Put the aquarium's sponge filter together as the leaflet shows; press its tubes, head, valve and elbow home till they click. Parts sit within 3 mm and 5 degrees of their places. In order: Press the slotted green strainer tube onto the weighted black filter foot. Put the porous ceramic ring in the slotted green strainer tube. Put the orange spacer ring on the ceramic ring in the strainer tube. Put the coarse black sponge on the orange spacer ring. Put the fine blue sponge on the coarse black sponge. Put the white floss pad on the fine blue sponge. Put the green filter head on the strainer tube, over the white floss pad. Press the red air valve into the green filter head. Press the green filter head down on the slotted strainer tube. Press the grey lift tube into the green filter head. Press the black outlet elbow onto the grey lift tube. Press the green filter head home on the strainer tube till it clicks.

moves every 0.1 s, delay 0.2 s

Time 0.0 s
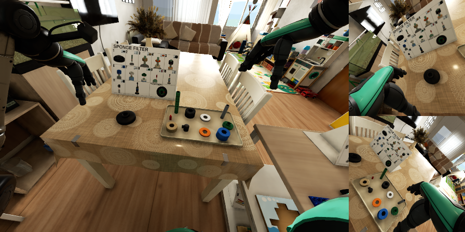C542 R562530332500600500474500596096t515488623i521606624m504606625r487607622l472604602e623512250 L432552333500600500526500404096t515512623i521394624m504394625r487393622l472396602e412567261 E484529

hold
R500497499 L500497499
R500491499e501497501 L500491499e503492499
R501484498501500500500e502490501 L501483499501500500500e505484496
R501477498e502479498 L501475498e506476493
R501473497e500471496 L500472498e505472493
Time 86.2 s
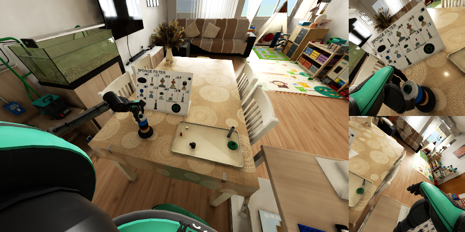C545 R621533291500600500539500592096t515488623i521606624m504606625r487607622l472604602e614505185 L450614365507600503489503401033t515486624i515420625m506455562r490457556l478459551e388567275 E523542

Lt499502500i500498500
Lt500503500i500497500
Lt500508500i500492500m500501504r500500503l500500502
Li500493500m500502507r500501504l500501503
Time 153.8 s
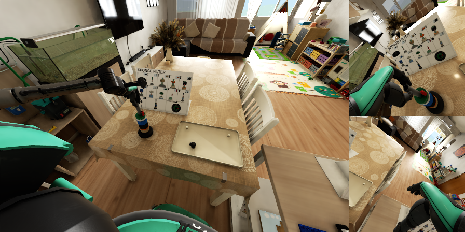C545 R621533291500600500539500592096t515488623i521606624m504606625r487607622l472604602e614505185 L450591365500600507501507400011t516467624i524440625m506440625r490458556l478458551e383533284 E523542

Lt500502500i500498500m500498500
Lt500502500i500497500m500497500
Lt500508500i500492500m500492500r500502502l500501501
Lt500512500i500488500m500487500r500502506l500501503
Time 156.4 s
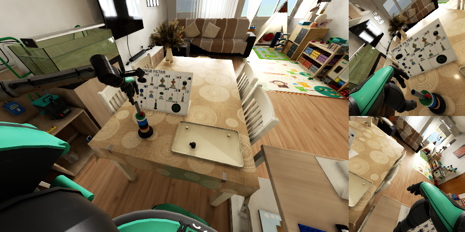C545 R621533291500600500539500592096t515488623i521606624m504606625r487607622l472604602e614505185 L449582365500600507501507400055t515498626i520406627m505450603r490460566l478461559e383532283 E523542

Lt500507498m501502490
Lm501500494
hold
hold
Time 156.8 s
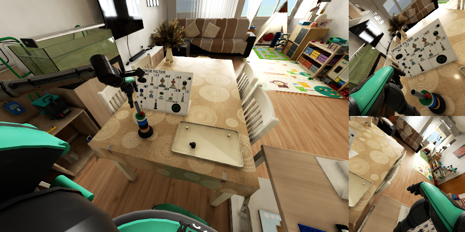C545 R621533291500600500539500592096t515488623i521606624m504606625r487607622l472604602e614505185 L449582365500600507501507400071t515512623i515395624m506457577r490460566l478461559e383532283 E523542

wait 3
L507499497t500490502i500505502
L517499494i500510502
L531498489t500492501i500510501
L542500485t500493500
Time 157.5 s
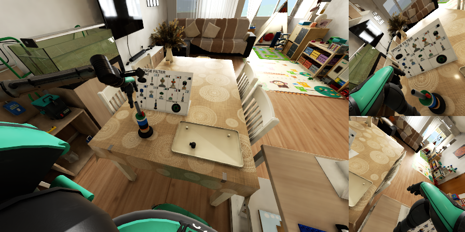C545 R621533291500600500539500592096t515488623i521606624m504606625r487607622l472604602e614505185 L451582365500600507501507400065t515507624i515398625m507456574r490460566l478461559e384533285 E523542

L547506482499501500500t500489500i500507500
L546514482499504499500t500489500i500511500
L541521485499509497500t500489500i500511500
L536527487498514496500t500490500i500511500
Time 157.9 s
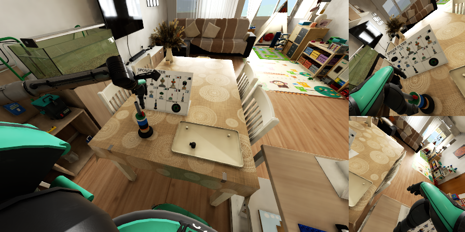C545 R621533291500600500539500592096t515488623i521606624m504606625r487607622l472604602e614505185 L467583359501600506500506400047t515495625i515410626m507456574r490460566l478461559e390537295 E523542

L534533487498516495500t500497500i500503500
L536538487498516495500t500487498i501513498m500500498r500500498l501500498
L537541487498516495500t500499500i500503500m499500500r500500501l501500500e512512512
L537541487498516495500t500499500i500503500m500500501r500500501l500500501
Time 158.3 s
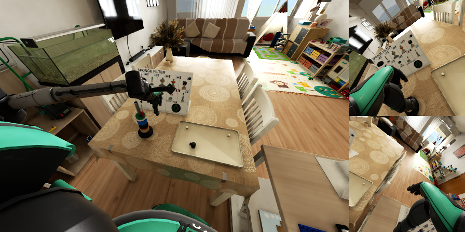C545 R621533291500600500539500592096t515488623i521606624m504606625r487607622l472604602e614505185 L483594353507600503482505402032t515485625i515421626m507456574r490460566l479461559e395542300 E523542

L537539487498517494500i500496501m500500501
L536538486498517494500i500498500
L533535487498517494500
L531532488498516494500
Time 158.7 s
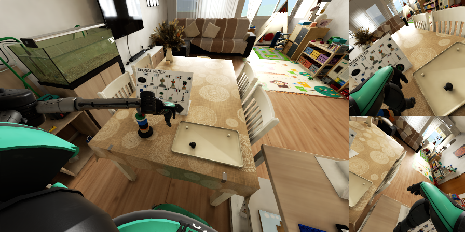C545 R621533291500600500539500592096t515488623i521606624m504606625r487607622l472604602e614505185 L498611347514599498461503408027t515482624i515425626m506456574r490460566l479461560e401548305 E523542

L529530490499513495500
L529529490499509497500
L530529489
L530527489500502499500
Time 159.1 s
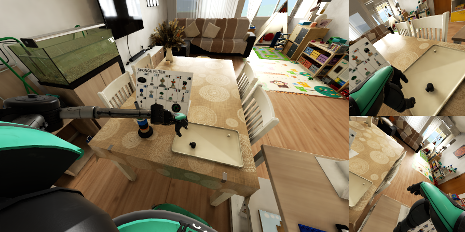C545 R621533291500600500539500592096t515488623i521606624m504606625r487607622l472604602e614505185 L511623342519598492443504418027t515482624i515424625m506456574r490460566l478461560e409555308 E523542

L525522490e523517506
L517515492
L509507496
hold
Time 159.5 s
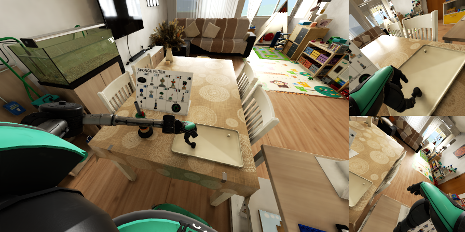C545 R621533291500600500539500592096t515488623i521606624m504606625r487607622l472604602e614505185 L522634338519598491441504420027t515482624i515424625m506456574r490460566l478461560e417562311 E523542

hold
hold
hold
hold
hold
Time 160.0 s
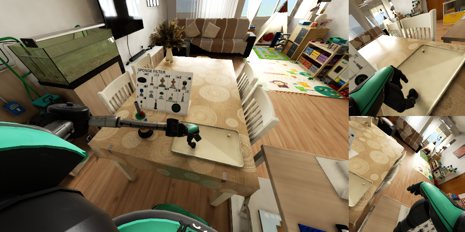C545 R621533291500600500539500592096t515488623i521606624m504606625r487607622l472604602e614505185 L523635337520598491441504420027t515482624i515424625m506456574r490460566l478461560e418563311 E523542

L500504500
L500510501
L501518501500499500500
L501522501
L501520501
L500515501t500497500i500502500
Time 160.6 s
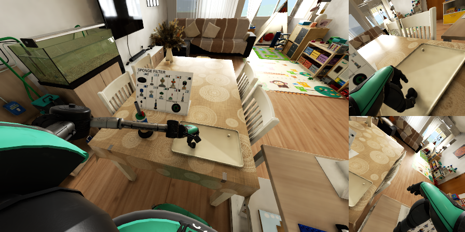C545 R621533291500600500539500592096t515488623i521606624m504606625r487607622l472604602e614505185 L523640338520598491441504419027t515482624i515424625m506456574r490460566l478461560e420566310 E523542

L499508500t500492500i500508500
L500504499t500488500i500512500
Lt500489500i500512500
Lt500498499i500503499
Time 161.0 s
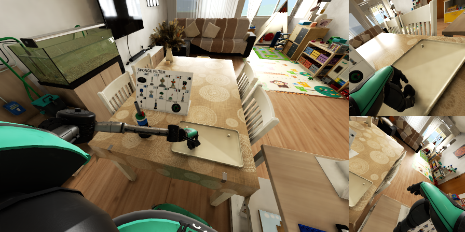C545 R621533291500600500539500592096t515488623i521606624m504606625r487607622l472604602e614505185 L524645338520598491442504419019t515477624i515429625m506456574r490460566l478461560e421568309 E523542

Lt501494498i501507498m500500498r500500498l500500498
Lt501488496i502511496m500500497r500500497l501500497
Lt501486497i502512497m500500497r500500497
Lm500500497r500500497l501499497
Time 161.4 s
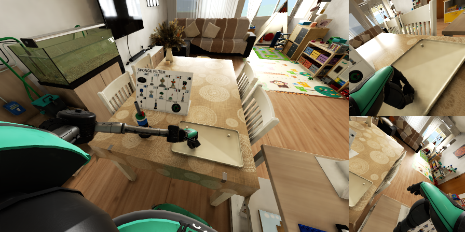C545 R621533291500600500539500592096t515488623i521606624m504606625r487607622l472604602e614505185 L524645338520598491442504419011t515472624i516435625m506456573r490460565l478461559e421568309 E523542

Li501512497m500500497r500500497
Lt501488497i501513496m500500497r500500497l500500498
Lm500500497r500500497l500500498
L500495500
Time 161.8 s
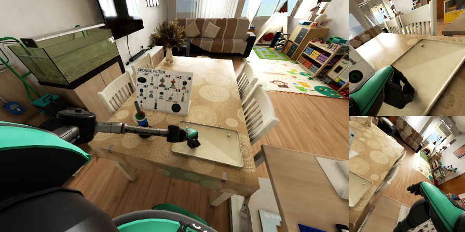C545 R621533291500600500539500592096t515488623i521606624m504606625r487607622l472604602e614505185 L524645338520598491442504419009t515470624i516435625m506456569r490460561l479460555e421568309 E523542

L500487501m500500497r500499497l500499498
L498474502
L494461503m500500497l500499498e488478505
L489457504500496500500m500499498r499499499e485477504
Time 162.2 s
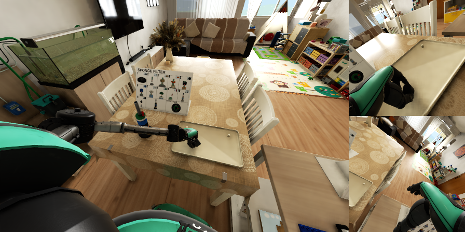C545 R621533291500600500539500592096t515488623i521606624m504606625r487607622l472604602e614505185 L524642338520598491442505419009t515470624i515436625m507456565r490459558l479459553e420566310 E523542

L485465505500490501500
L479474506500485501500
L474474509500482500500r500498499
L469474511500480500500
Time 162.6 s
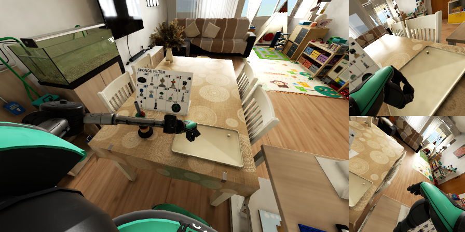C545 R621533291500600500539500592096t515488623i521606624m504606625r487607622l472604602e614505185 L520629339520598493447505416010t515470624i515436625m507455563r490458557l478459551e415560311 E523542

L467473511500480500500
L468473511500480500500
L470473510499480500500
L471474509499480501500
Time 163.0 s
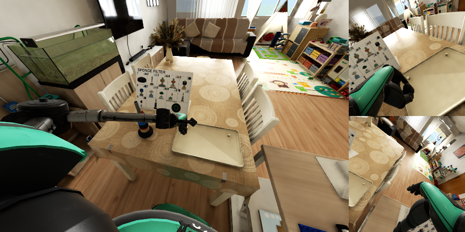C545 R621533291500600500539500592096t515488623i521606624m504606625r487607622l472604602e614505185 L507617344522598499474505404010t515470624i515436625m507455563r490457556l478459551e405554306 E523542

L470475509500481501500
L469475510500481500500
L469474511500480500500e490484495
L469474512500480501500
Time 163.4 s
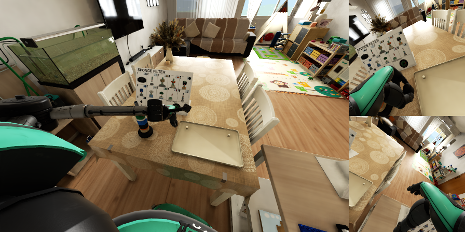C545 R621533291500600500539500592096t515488623i521606624m504606625r487607622l472604602e614505185 L495606348521598505501505400010t515470624i515436625m507455563r490457556l478459551e400550303 E523542

L469474512500480501500
L469477511499480500500
L470477512499480500500
L470478512500480500500
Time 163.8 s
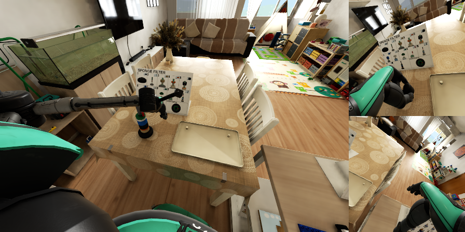C545 R621533291500600500539500592096t515488623i521606624m504606625r487607622l472604602e614505185 L482596353519598511528505404010t515470624i515436625m507455563r490457556l478459551e397545301 E523542

L470479512500480501500
L470479512500481501500
L470481512500481501500
L472483511500480500500
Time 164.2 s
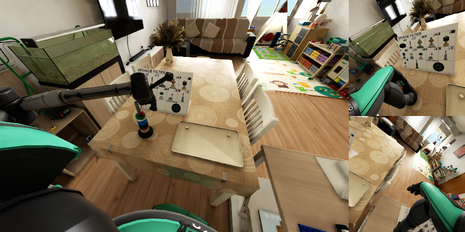C545 R621533291500600500539500592096t515488623i521606624m504606625r487607622l472604602e614505185 L470588358516598515554504416010t515470624i515436625m507455563r490457556l478459551e395542300 E523542

L477486508500480500500
L480491507499483500500
L479495508500488500500
L479500508500493501500
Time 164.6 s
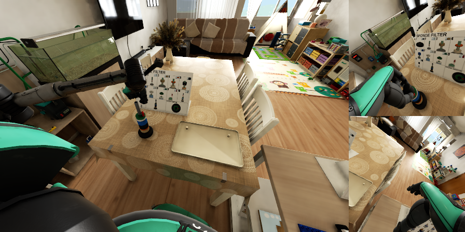C545 R621533291500600500539500592096t515488623i521606624m504606625r487607622l472604602e614505185 L459581362511598519574504433010t515470624i515436625m507455563r490457556l478459551e395541301 E523542

L481505506500497501500
L487507504t500488496
hold
L499501500
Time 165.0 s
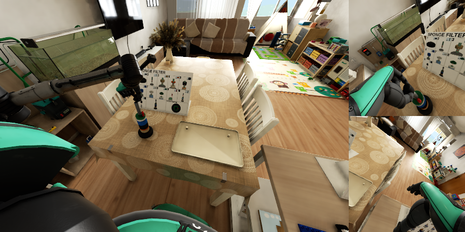C545 R621533291500600500539500592096t515488623i521606624m504606625r487607622l472604602e614505185 L451582365509598519580504440010t515470624i515436625m507455563r490457556l478459551e393540298 E523542

hold
L500500500
hold
hold
hold
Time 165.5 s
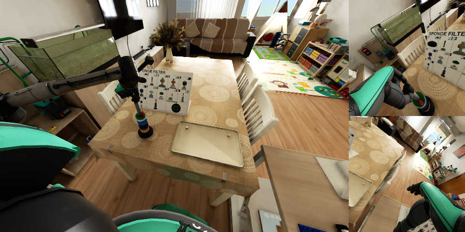C545 R621533291500600500539500592096t515488623i521606624m504606625r487607622l472604602e614505185 L450583365509598519580505440010t515471624i515436625m507455563r490457556l478459551e392540298 E523542

L499501499
L498502499501500501500
L497502499
L497501499501500501500
L498501499501500501500
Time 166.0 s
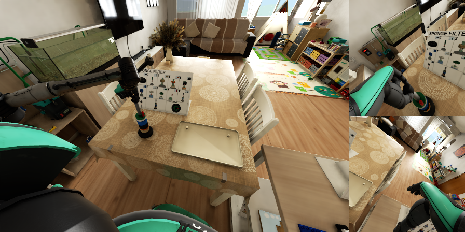C545 R621533291500600500539500592096t515488623i521606624m504606625r487607622l472604602e614505185 L450583365508598520580506440010t515471624i515436625m507455563r490457556l478459551e392540297 E523542

hold
L500500500
hold
hold
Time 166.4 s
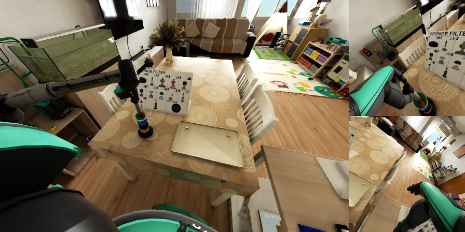C545 R621533291500600500539500592096t515488623i521606624m504606625r487607622l472604602e614505185 L449584365507598521580507440010t515471624i515436625m507455563r490457556l478459551e392540297 E523542

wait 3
L501500500499500500500
L501502500
L501504500
L500506500
L500506500
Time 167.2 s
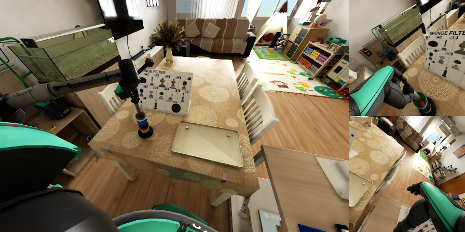C545 R621533291500600500539500592096t515488623i521606624m504606625r487607622l472604602e614505185 L449584365507598520580506440010t515471624i515436625m507455563r490457556l478459551e392540297 E523542

L500505500
L500505500
L500504500
hold
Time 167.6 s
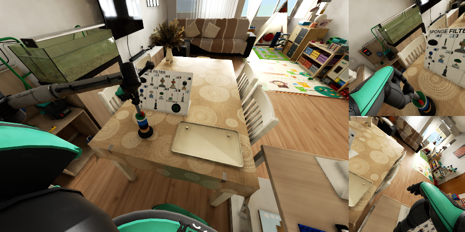C545 R621533291500600500539500592096t515488623i521606624m504606625r487607622l472604602e614505185 L450587365507598520580506440010t515471624i515436625m507455563r490457556l478459551e392541297 E523542

L500499500
hold
hold
hold
